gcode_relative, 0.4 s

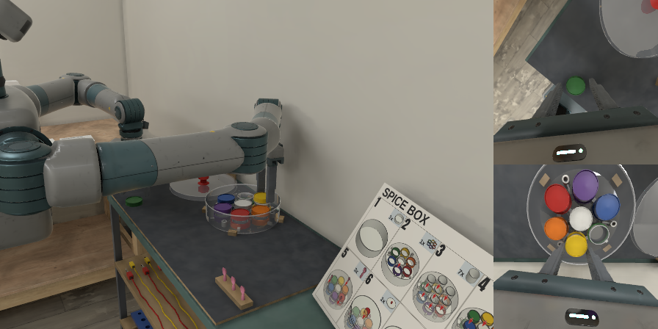R 738 -15 69, 0 0 -100, 15 99 0, 54. L 421 247 46, 0 0 -100, 79 -62 0, 68. Base. Camera 4 -1057 646, 50 79 -35, 85 -53 2

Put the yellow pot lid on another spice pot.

T1 G91 G1 X-0.6 Y-0.4 Z-2.1 A0.0 B0.0 C0.0 S42.4
T2 G91 G1 X-0.5 Y-0.8 Z0.0
